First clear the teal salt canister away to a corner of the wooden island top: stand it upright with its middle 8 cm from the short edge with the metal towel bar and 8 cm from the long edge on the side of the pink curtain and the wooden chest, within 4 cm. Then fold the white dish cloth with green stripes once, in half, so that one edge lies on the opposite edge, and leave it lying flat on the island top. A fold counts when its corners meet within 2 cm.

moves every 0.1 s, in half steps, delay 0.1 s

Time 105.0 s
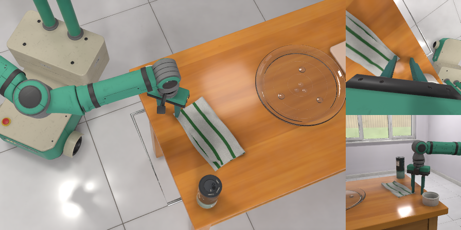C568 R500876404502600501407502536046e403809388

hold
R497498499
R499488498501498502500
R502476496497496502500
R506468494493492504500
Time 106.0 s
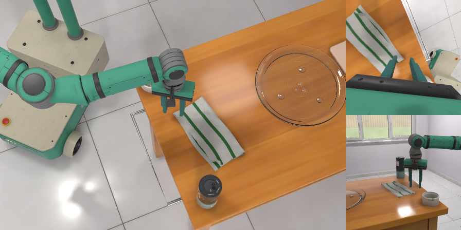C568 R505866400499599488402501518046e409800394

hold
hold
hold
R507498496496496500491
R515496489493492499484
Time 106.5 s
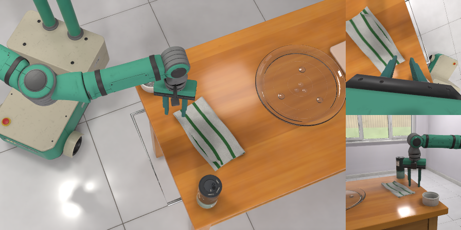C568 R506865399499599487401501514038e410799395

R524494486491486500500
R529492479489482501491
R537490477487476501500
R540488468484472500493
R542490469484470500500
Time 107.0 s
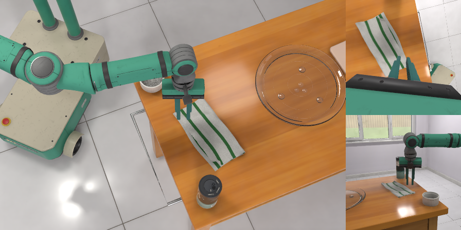C568 R514863393502597476400501496014e415795404

R543490471484470500494
R542492472482470501500
R540492473482470501495
R537494472482470501500
R535496473481470499500
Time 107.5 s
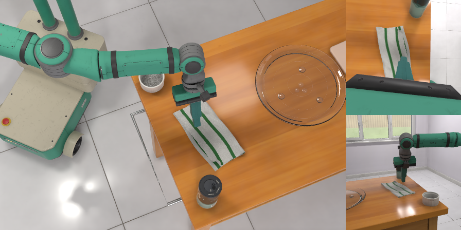C568 R525861386509593464405497469000e420793417

R534498474483470498500
R532498475485470497500
R531498478485470497500
R528500477485470494500
R526502481487470494500
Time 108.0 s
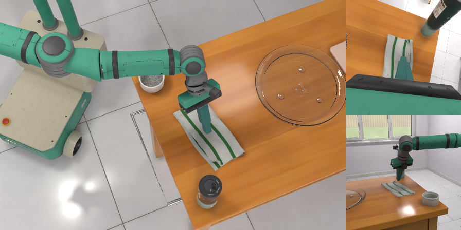C568 R534860380522587455417493445000e419794414

R523502480487468494500
R523504484487468494500
R520506479487470494500
R520508479488470495500
R522508478488468495500
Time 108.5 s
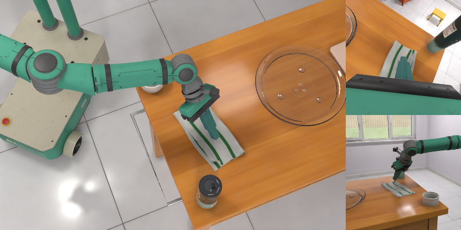C568 R540862375539580454435488425000e413796402

R523510476488468495500
R523516471488470495500
R521520468491474496500
R514522467493478495500
R509520472495482496500
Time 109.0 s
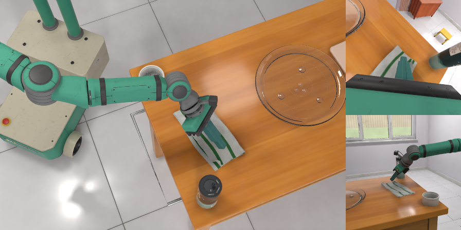C568 R546866368553574458456482412000e409801395

R506516478496488498500
R505508493
R501502497
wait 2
R497504495
R495506491
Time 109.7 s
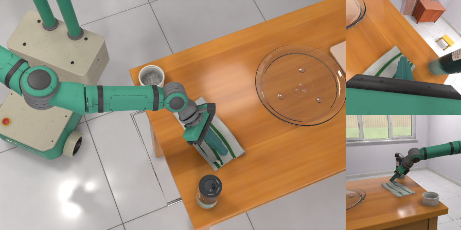C568 R547868366556572460460481410000e408803394

R493506488
R492502486
R491502484502500499500
R491500484503500498500
R491502484506500499500
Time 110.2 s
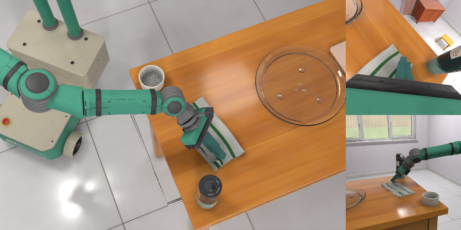C568 R545870362557572461460482410000e406803391

R493502483510500497500
R493502483510500494500
R493502483510500494500
R493504488513498495500
R494504490513498495500
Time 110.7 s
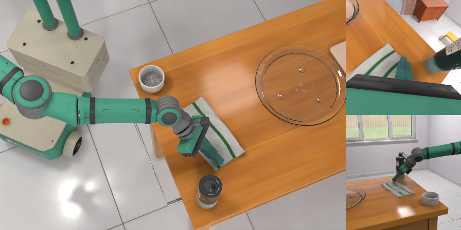C568 R543870358559574467460492409000e402805386

R496506493509500495500
R500506496505500497500
R500508496503500498500
R499506498
R500506500
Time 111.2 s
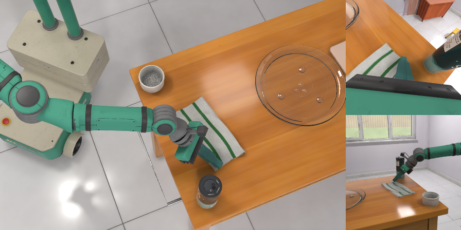C568 R543872356561574472460499408000e401807384

R500504500
hold
hold
hold
R499496498
R498486501
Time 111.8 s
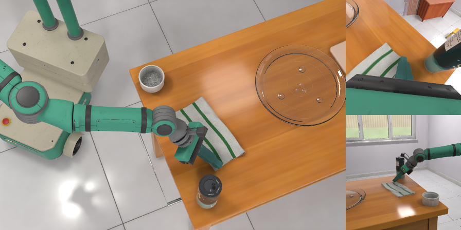C568 R543872356562574472460499408000e401807384

R501476502
R502472503500500500516
R500472509
R500474516500502500532
R498468529500504500500
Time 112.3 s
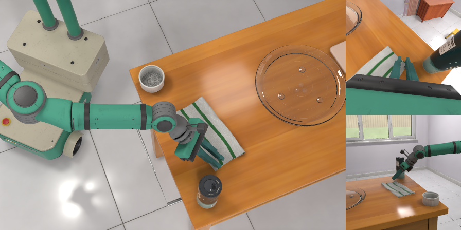C568 R543866358562574472459499409032e400803383

R498460540500506500516
R495452551499508498500e496478493
R492452562499510498516
R487450567499508498500
R485454571499506498516
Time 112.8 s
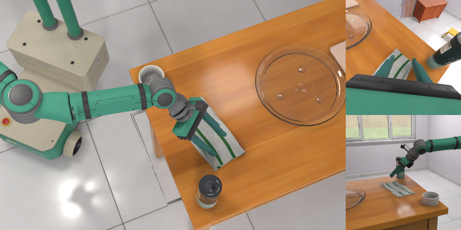C568 R541853372561572467453499412064e399796381

R480458571500506500500
R481456573500506500516
R478458575500506500500
R473462575500506500516
R471466574500506500500
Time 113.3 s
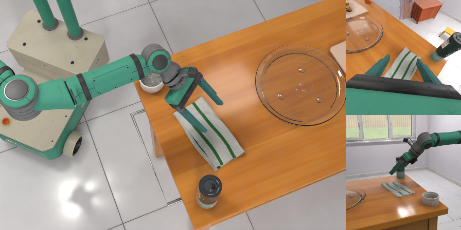C568 R534842392559572463448499414112e400790381

R472470573500504500516
R473476566500504500500
R476482555501504502500
R482488542501504502500
R487492530
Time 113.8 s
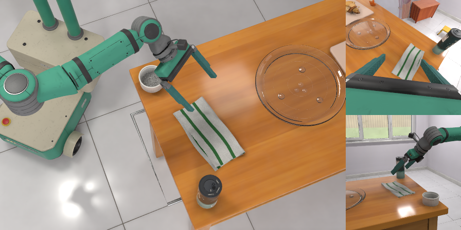C568 R527836407558571461445499417128e402786384

R493496516
hold
hold
hold
hold
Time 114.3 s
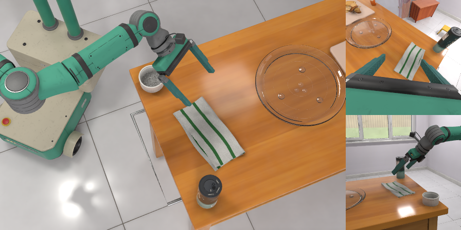C568 R526836409558572461445499417128e402785384

hold
hold
hold
hold
hold
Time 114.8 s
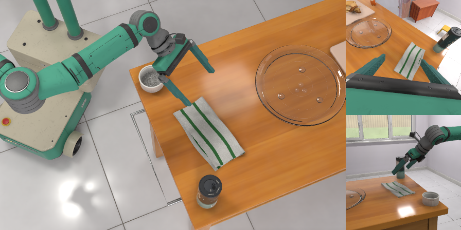C568 R526836409558572461445499417128e402785384

done
